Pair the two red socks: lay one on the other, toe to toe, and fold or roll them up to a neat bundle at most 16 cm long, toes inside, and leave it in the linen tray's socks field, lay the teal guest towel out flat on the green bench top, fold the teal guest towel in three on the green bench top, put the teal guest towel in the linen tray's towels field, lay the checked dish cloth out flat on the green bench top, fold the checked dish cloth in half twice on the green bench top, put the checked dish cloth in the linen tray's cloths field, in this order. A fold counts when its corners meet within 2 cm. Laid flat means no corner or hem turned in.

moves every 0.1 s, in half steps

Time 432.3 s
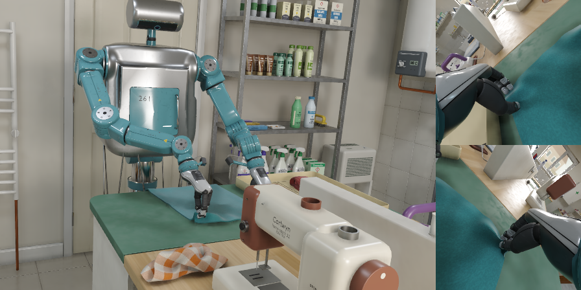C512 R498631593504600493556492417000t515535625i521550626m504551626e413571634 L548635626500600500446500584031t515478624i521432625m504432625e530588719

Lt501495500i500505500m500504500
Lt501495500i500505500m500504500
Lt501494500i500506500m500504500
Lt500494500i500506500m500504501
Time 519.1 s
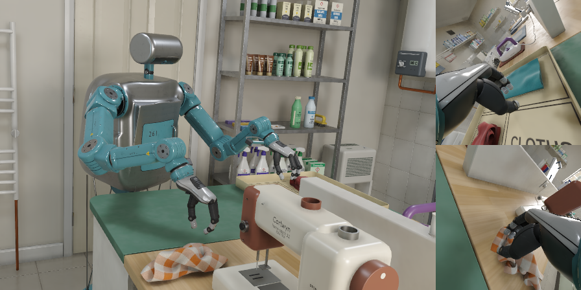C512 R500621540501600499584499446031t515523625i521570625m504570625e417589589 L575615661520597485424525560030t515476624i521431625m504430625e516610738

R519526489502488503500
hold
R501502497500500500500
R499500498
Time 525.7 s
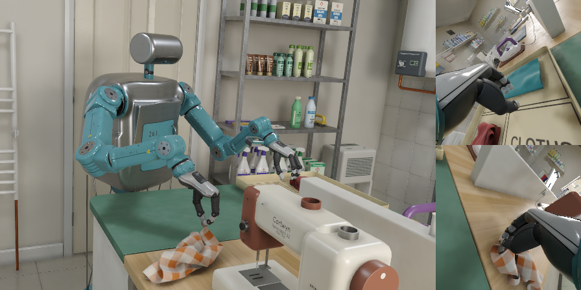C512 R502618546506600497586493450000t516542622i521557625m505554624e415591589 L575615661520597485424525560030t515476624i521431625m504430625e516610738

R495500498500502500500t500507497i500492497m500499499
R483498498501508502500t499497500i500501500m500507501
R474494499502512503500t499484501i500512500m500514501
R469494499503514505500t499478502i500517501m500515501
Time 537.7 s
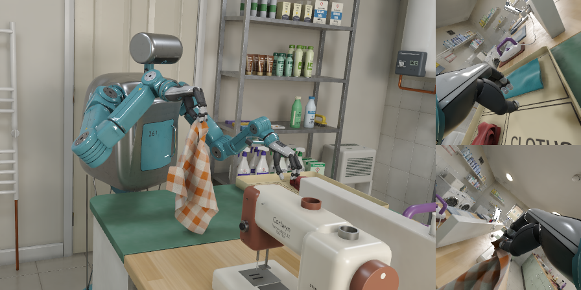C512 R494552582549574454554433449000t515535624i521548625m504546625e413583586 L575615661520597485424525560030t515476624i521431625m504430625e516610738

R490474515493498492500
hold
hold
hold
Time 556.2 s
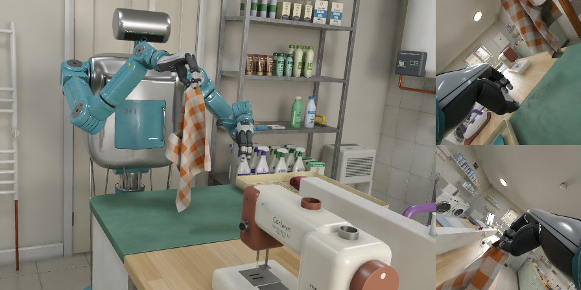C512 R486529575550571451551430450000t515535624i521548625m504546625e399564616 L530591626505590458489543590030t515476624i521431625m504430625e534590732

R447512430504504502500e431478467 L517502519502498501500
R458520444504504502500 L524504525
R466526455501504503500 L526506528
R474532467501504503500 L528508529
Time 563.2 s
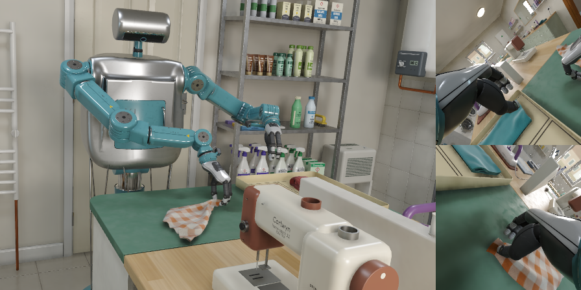C512 R513633634500600500565500424031t515524624i521570625m504570626e424575644 L559595654505591458488542590030t515476624i521431625m504430625e537574764

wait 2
R499498502
hold
R498498499
R499496497
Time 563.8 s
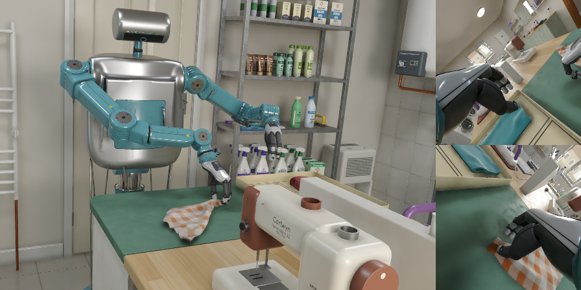C512 R513633635500600500565500424031t515524624i521570625m504570626e424575643 L559595654505591458488542590030t515476624i521431625m504430625e537574764

R499482497
R496468498e499484484
R494456499e497472474
R491448500e495468469 L501500498502498501500
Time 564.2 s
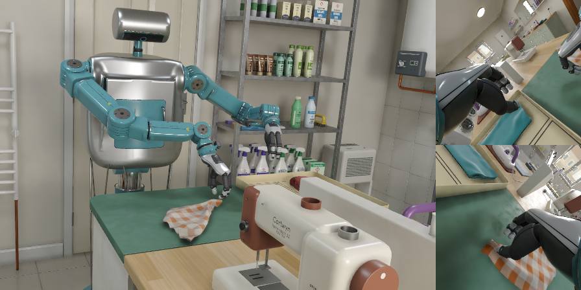C512 R512625634500600500565500424031t515524624i521570625m504570626e423572640 L559595654505591458488542590030t515476624i521431625m504430625e537574764

R481450498496500498500 L495502496506496501500
R469456494495500496500 L488504492510492503500
R456458486494500495500 L477508487513490504500
R444460478494500495500e452492448 L469512481514490502500
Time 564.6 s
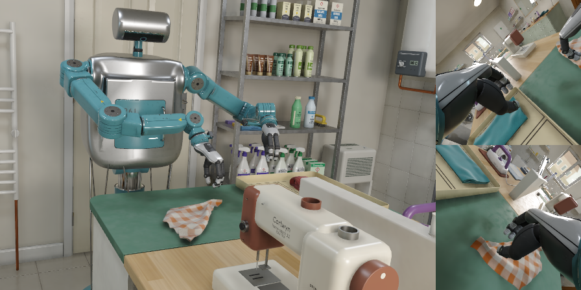C512 R504616632504600496565494424031t515524624i521570625m504570626e418570632 L555597652506594466482534592030t515476624i521431625m504430625e538574762

R433464472494500495500 L463516476514492502500
R423468470494500495500 L457518475514490502500
R419472470494500495500 L453520473513490502500
R420474473494500495500e426496456 L451522472512490503500
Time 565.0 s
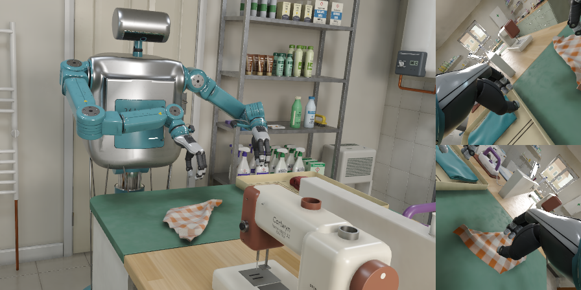C512 R488609626509599491565487425031t515524624i521570625m504570626e403569621 L546601647506597476475525594030t515476624i521431625m504430625e540577753

R424478477493500497500 L453524473513492504500
R429480477493500497500 L455524474513492504500
R433482477494498495500e427506481 L458524477512492503500
R435486478494496495500 L457526479510492503500
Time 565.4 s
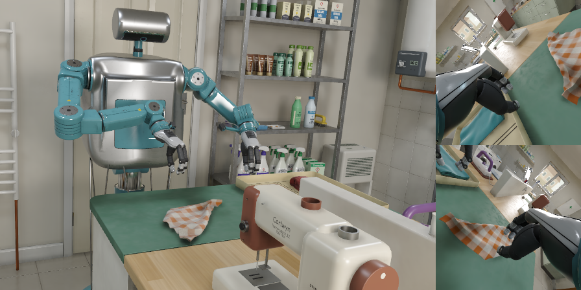C512 R473604621513598486565481426031t515524624i521570625m504570626e387569614 L536606643505599486468515594030t515476624i521431625m504430625e538584742

R435488478494494495500 L457528479510492503500
R437490479494494495500 L457528479509492504500
R439490480494494495500 L455528478507492503500
R439490480495494493500e418486492 L451528477507492503500
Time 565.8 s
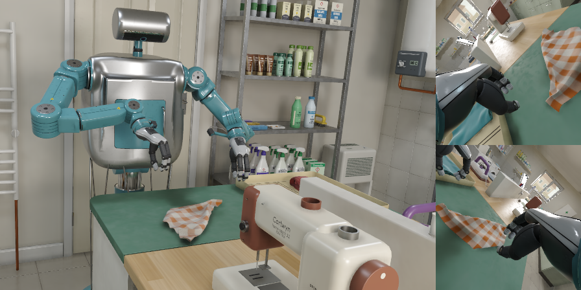C512 R461602617517597482567475430031t515524624i521570625m504570626e370569612 L528612639503600492463509592030t515476624i521431625m504430625e533590733

R437492479495494493500 L449530476509492504500
R435494478494494495500 L450532476509492504500
R434496480494492495500 L449534478508492502500
R439496484494494495500 L450530480508494502500
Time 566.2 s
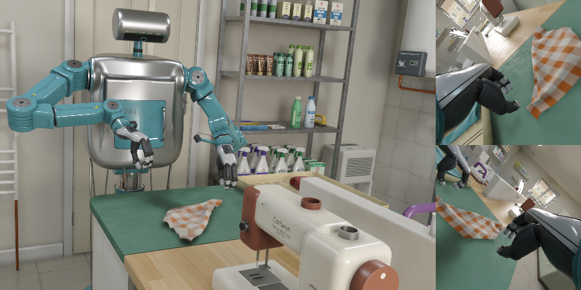C512 R446600613524595478569467435031t515524624i521570625m504570626e350566613 L515619634501600499457501590030t515476624i521431625m504430625e526597723

R462498491495496496500 L468518487505496503500
R488498497 L489506495
hold
hold
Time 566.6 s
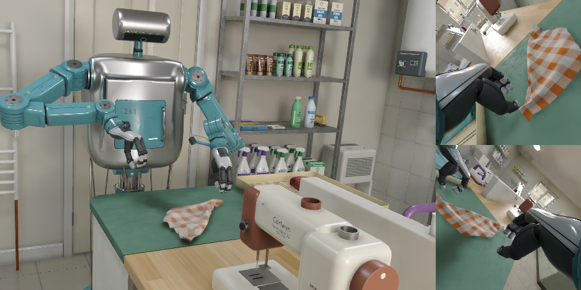C512 R443600612525594477569466437031t515524624i521570625m504570626e343564615 L513621633500600501456500590030t515476624i521431625m504430625e523598720

L495510506
L491520514
L490526517
R500500500 L488526516
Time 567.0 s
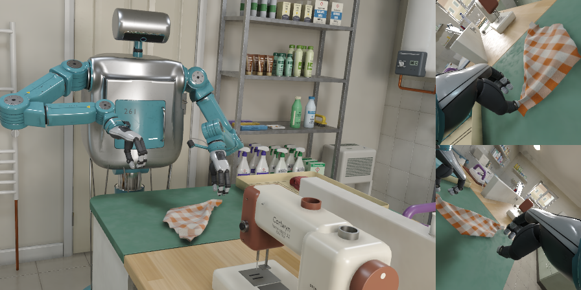C512 R443600612525594477569466437031t515524624i521570625m504570626e343564615 L511625636500600501456500590030t515476624i521431625m504430625e522600723

L491516509499502502500
hold
hold
L500510500
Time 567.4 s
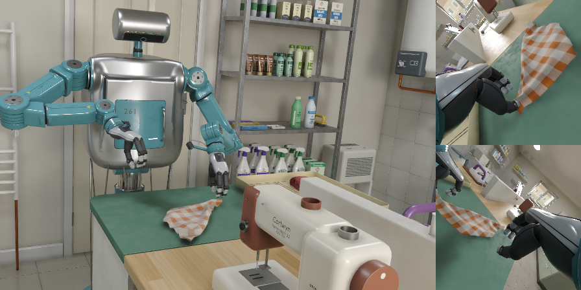C512 R443600612525594477569466437031t515524624i521570625m504570626e343564615 L510627636499600500456500590030t515476624i521431625m504430625e522600725

L500520500
L499524502
L499524502499498497500
L498524504
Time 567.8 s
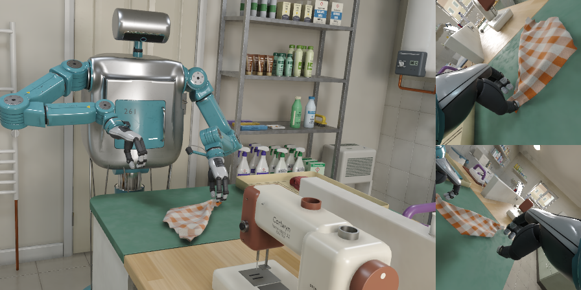C512 R443600612525594477569466437031t515524624i521570625m504570626e343564615 L510632637501600500456500590030t515476624i521431625m504430625e521601726

L498522504
L499514502
L500506500
hold
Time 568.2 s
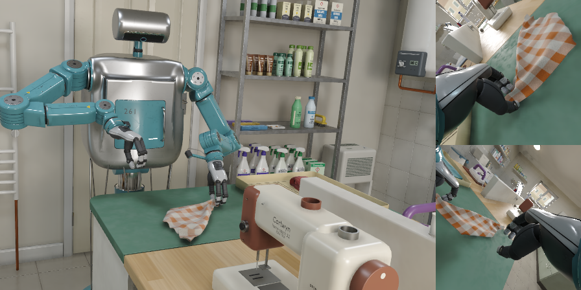C512 R443600612525594477569466437031t515524624i521570625m504570626e343564615 L510634637501600500456500590030t515476624i521431625m504430625e520602728

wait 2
L500502500
L500504500
L500504500
L500504500
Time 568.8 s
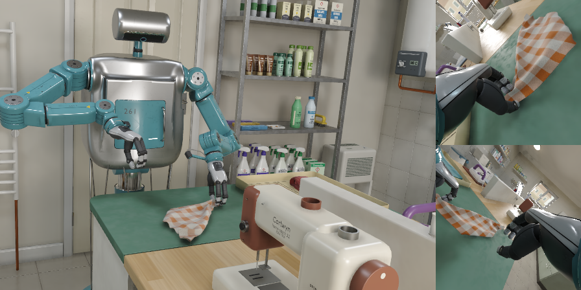C512 R443600612525594477569466437031t515524624i521570625m504570626e343564615 L510635637501600500456501590030t515476624i521431625m504430625e520602728

L500506500
hold
Li500499501
L501506503
Li500498501
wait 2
Lt500496500i500504500m500505500
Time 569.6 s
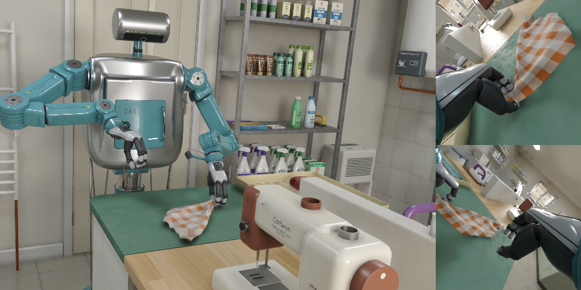C512 R443600612525594477569466437031t515524624i521570625m504570626e343564615 L510635637501600499456501590030t515476624i521431625m504430625e520602728

Li500505500
L499506502m500505500
L499506502t500497500i500505500m500505500
Lt500497500i500505500m500505500
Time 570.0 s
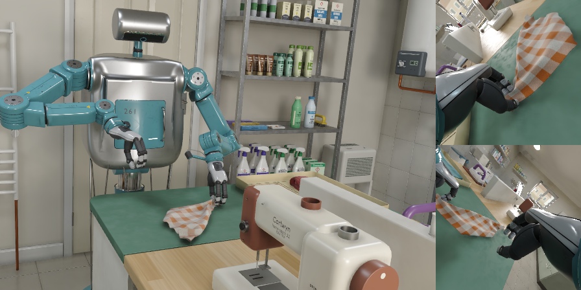C512 R443600612525594477569466437031t515524624i521570625m504570626e343564615 L510635637501600499456501590020t515471624i521436626m504437625e520602728

Lt500497500i500505500m500505500
Lt500497500i500506500m500505500
Lt500497500i500506500m500505500
Lt500497500i500506500m500505500
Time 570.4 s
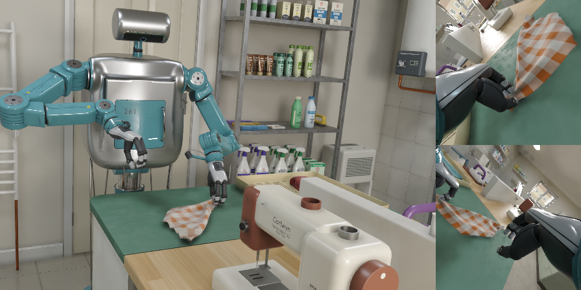C512 R443600612525594477569466437031t515524624i521570625m504570626e343564615 L510635637501600499456501590011t516468624i521441626m504443625e520602728

Lt500496500i500507499m500505500
L498506504i500507499m500505500
Lt500495500i500507499m500505500
L499504502t499495500i500506500m500506500
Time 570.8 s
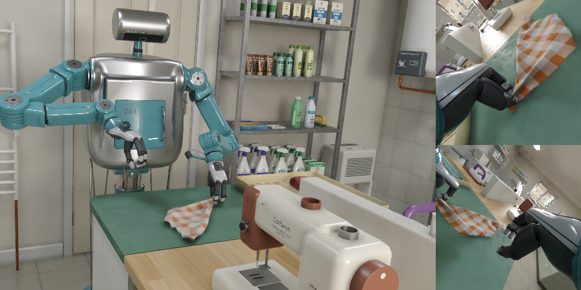C512 R443600612525594477569466437031t515524624i521570625m504570626e343564615 L510635637501600499456501590002t516465624i521448626m504448626e520602728

Lt499495500i500506499m500506500
L499506502t500494500
Lt500496499i500503499m500502499
Lt500489497i499507498m500504498
L501506503t501483494i498512495m501507496
Lt501479493i498514494m501508496
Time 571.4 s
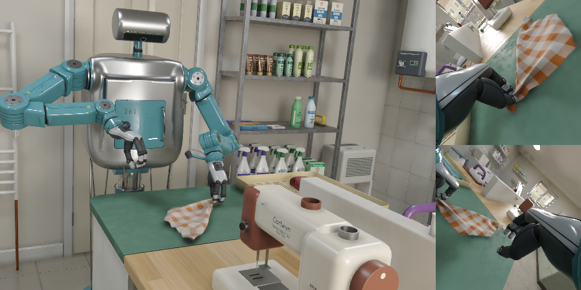C512 R443600612525594477569466437031t515524624i521570625m504570626e343564615 L510635637501600499456501590000t515465625i521450626m504451626e520602728

hold
hold
L499504502
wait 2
L498492499
L497480496502500501500
L497466492
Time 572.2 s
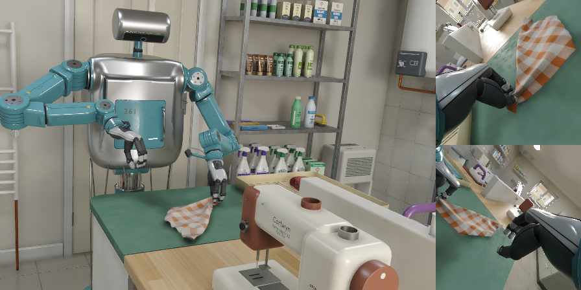C512 R443600612525594477569466437031t515524624i521570625m504570626e343564615 L509633637501600500456500590000t515464625i521450626m504451626e520602727

L496458489499502502500
L495450487494502499500
L495446482487502494500
L495442478484502492500
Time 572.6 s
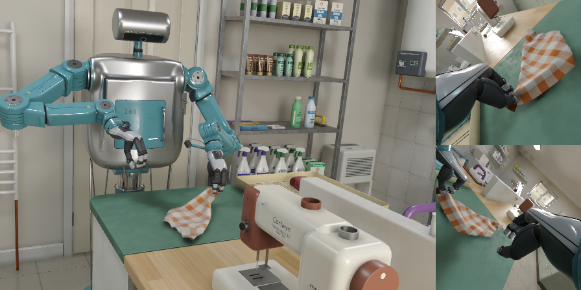C512 R443600612525594477569466437031t515524624i521570625m504570626e343564615 L508623633502600495457505590000t515464625i521450626m504451626e521601723

L498438477484502492500
L500434473484502492500
L499432471484502492500
L499456479
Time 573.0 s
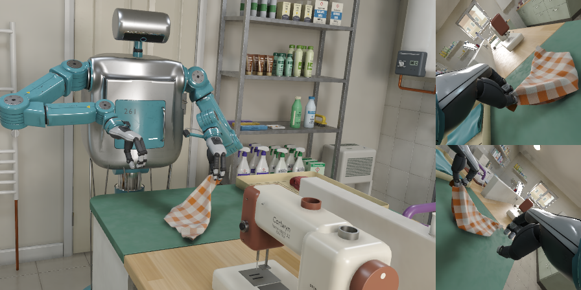C512 R443600612525594477569466437031t515524624i521570625m504570626e343564615 L508608627507598483459519589000t515464625i521450626m504451626e521599717

L499486493497500496500
L500500500
hold
hold
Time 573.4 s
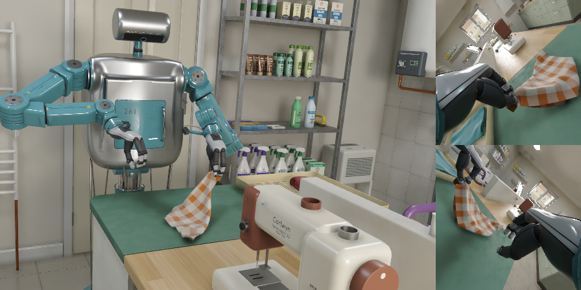C512 R443600612525594477569466437031t515524624i521570625m504570626e343564615 L508606626509598482459520589000t515464625i521450626m504451626e521599715

hold
L498462481492502498500
L497426465485504495500e509478458
L496412462484506492500
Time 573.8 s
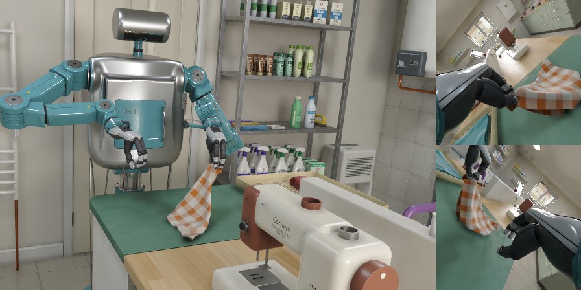C512 R443600612525594477569466437031t515524624i521570625m504570626e343564615 L508596621511596475461528588000t515464625i521450626m504451626e522597711

L497416470484506492500
L496420467481506493500
L494424462481504493500
L491428463481504493500
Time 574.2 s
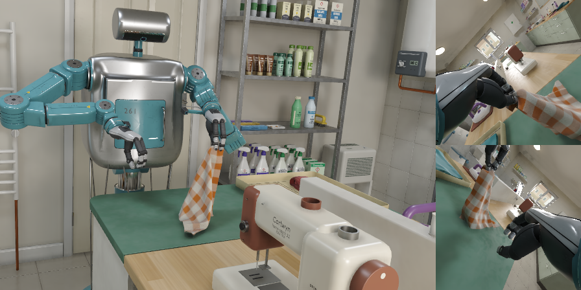C512 R443600612525594477569466437031t515524624i521570625m504570626e343564615 L507579613514591462466541585000t515464625i521450626m504451626e523592701

L491432469482504491500
L492436474486504493500
L495440473488504497500
L498444472488502497500
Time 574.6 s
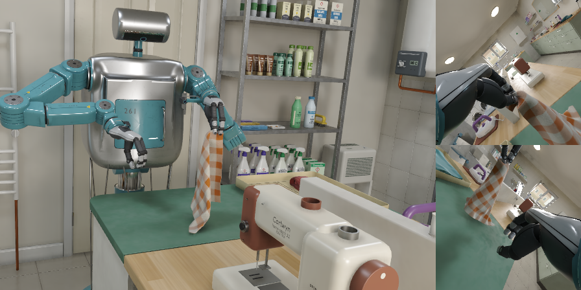C512 R443600612525594477569466437031t515524624i521570625m504570626e343564615 L505565607517586452470551581000t515464625i521450625m504451626e522587693

L497446474488502497500
L498446477488502497500
L500450478489502495500
L498454477489502495500e504474478
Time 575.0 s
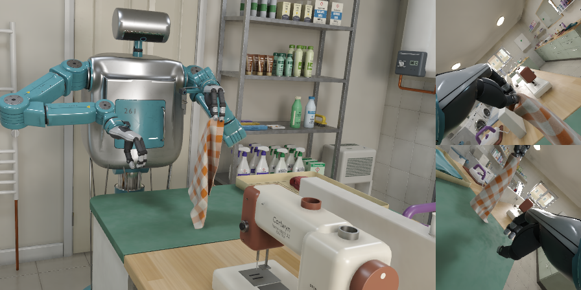C512 R443600612525594477569466437031t515524624i521570625m504570626e343564615 L505554601519582445473558577000t515464625i521450625m504451626e521582687

L498456477490502497500
L500458478490504497500
L500460482488504497500
L500464487488502497500
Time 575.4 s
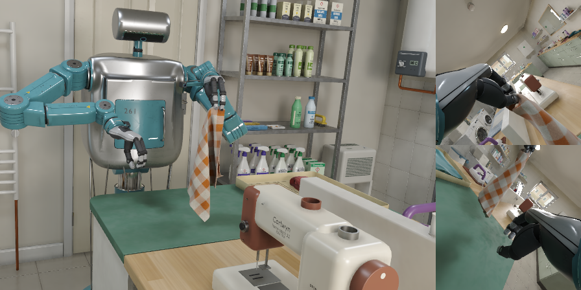C512 R443600612525594477569466437031t515524624i521570625m504570626e343564615 L505545597519577439476564573000t515464625i521450625m504451626e522578683

L499470488490502497500
L499482493495502497500
hold
L500500500
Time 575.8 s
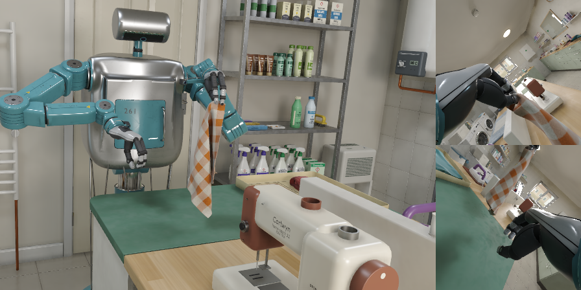C512 R443600612525594477569466437031t515524624i521570625m504570626e343564615 L504542595520574436478567571000t515464625i521450625m504451626e521576682

hold
hold
hold
hold
